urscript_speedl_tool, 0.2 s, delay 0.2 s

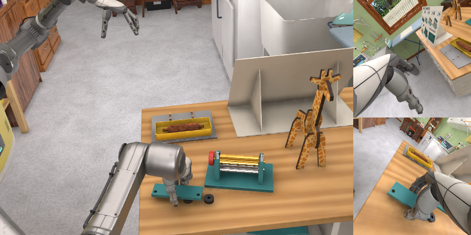R -62 735 744, 0 100 1, 20 -1 98, 59, tips 13 14 134, 26 88 135, 6 89 136, -11 43 71. L -256 492 1343, 0 100 0, -98 0 -17, 104, tips 9 10 133, 25 -112 135, 6 -113 135, -11 -113 131. Camera 758, -5 55 83, 100 8 0

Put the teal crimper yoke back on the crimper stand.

speedl(in_tool([0.000, 0.003, -0.003, 0.00, 0.00, 0.00]), a=5) # right
rq_move(119) # right
set_thumb([0.001, 0.005, 0.000]) # right
set_index([0.000, 0.000, 0.000]) # right
set_middle([0.000, 0.000, 0.000]) # right
set_ring([0.000, 0.000, 0.000]) # right
speedl(in_tool([0.000, 0.000, 0.000, 0.00, 0.00, 0.00]), a=5) # left
rq_move(0) # left
set_thumb([0.000, 0.000, 0.000]) # left
set_index([0.000, 0.000, 0.000]) # left
set_middle([0.000, 0.000, 0.000]) # left
set_ring([0.000, 0.000, 0.000]) # left
